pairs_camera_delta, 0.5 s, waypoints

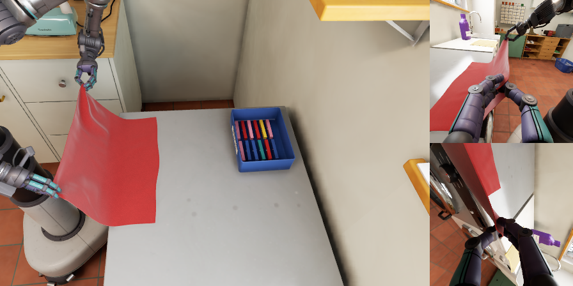R -347 107 654, 74 48 48, 66 -35 -66, 0, tips 0 -3 97, 8 0 98, -8 2 98. L -364 -161 850, 11 89 -45, -99 6 -12, 0, tips 0 4 97, 8 -2 98, -8 -1 98. Camera 776, 6 -58 -81

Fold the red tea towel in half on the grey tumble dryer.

R: position x=+7 y=+6 z=+5 rotation rx=+0.0 ry=+0.0 rz=+0.0 thumb thumb_x=+0 thumb_y=+18 thumb_z=-11 index index_x=+0 index_y=-15 index_z=-9 middle middle_x=+0 middle_y=-17 middle_z=-10 | L: position x=+8 y=+6 z=+5 rotation rx=+0.2 ry=-2.0 rz=+0.8 thumb thumb_x=+0 thumb_y=-20 thumb_z=-12 index index_x=+0 index_y=+16 index_z=-10 middle middle_x=+0 middle_y=+17 middle_z=-10
